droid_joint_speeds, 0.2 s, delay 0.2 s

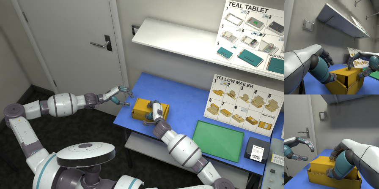R joints 91 57 -58 129 31 -50 88, 728 -69 909, 30 60 -74, 94 -5 34, 41, tips 22 28 153, 30 85 154, 7 92 155. L joints 123 61 -102 112 71 9 53, 764 74 922, 13 -84 -52, -80 22 -56, 34, tips 21 -31 154, 30 -85 154, 6 -85 155. Torso joints 280. Base. Camera -277 -493 2487, 56 25 -79, 34 -94 -6

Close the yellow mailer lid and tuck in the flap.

[0.11, -0.01, -0.04, -0.04, 0.32, -0.12, -0.07, 0.60, 0.000, -0.026, 0.000, 0.000, 0.037, 0.000, -0.003, 0.027, -0.004, 0.00, 0.00, 0.00, 0.00, 0.00, 0.00, 0.00, 0.72, 0.000, 0.000, 0.000, 0.000, 0.000, 0.000, 0.000, 0.000, 0.000, 0.000, 0.000, 0.000, 0.00]
